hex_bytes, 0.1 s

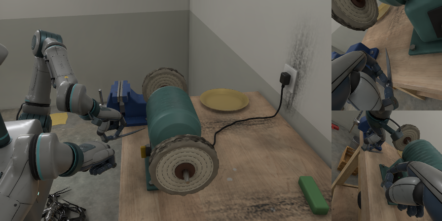R -175 459 498, 11 98 18, 40 -21 89, 0, tips 33 78 95, 29 110 115, 5 29 74, -8 26 68, -19 29 65. L -184 519 733, -2 100 5, -66 3 -75, 0, tips 19 -33 105, 18 -60 105, 6 -29 74, -8 -29 64, -17 -31 57. Camera 1444, -1 50 87, 100 3 0

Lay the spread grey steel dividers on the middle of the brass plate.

800800800800800800FFF8008008008008008008008008008008008008008008007F080C801800800800FFF800800800800800800800800800800800800800800800
